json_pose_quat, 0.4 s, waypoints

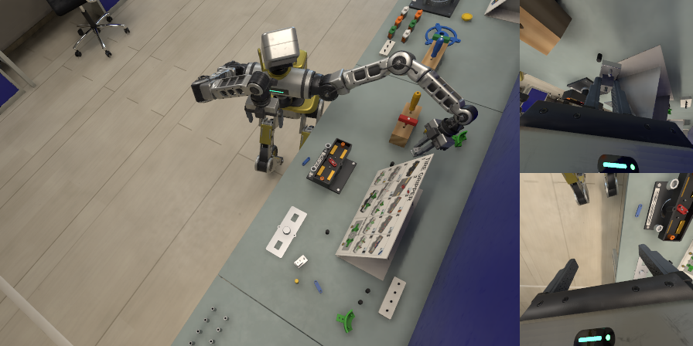R 339 36 304, 0 0 -100, 0 100 0, 110. L 229 619 142, 25 -46 -85, 89 46 1, 20. Base. Camera 1030 374 1316, -41 -25 -88, -30 94 -13
{"right": {"position": [0.339, 0.036, 0.304], "rotation": [0.000, 0.000, -1.000, 0.000], "gripper": 0.110}, "left": {"position": [0.229, 0.619, 0.142], "rotation": [0.235, 0.501, 0.821, -0.139], "gripper": 0.020}, "base": [0.000, 0.000, 0.000]}

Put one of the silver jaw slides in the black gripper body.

{"left": {"position": [0.199, 0.543, 0.155], "rotation": [0.186, 0.712, 0.646, -0.203], "gripper": 0.000}}
